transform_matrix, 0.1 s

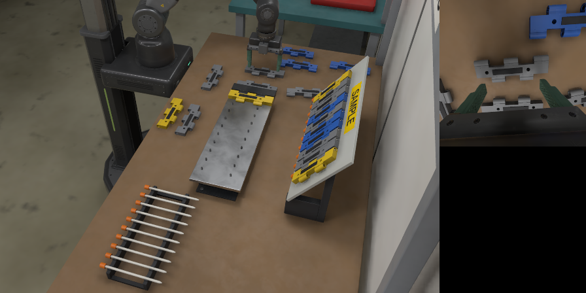R 487 17 52, 0 0 -100, 100 1 0, 98. Base. Camera 740 -1357 1009, -21 68 -70, 96 29 -1
matrix: -0.010 1.000 0.001 0.487 1.000 0.010 0.001 0.017 0.001 0.001 -1.000 0.052; gripper: 0.098
base: 0.000 0.000 0.000

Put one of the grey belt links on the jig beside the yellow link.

matrix: -0.010 1.000 0.001 0.487 1.000 0.010 0.001 0.017 0.001 0.001 -1.000 0.042
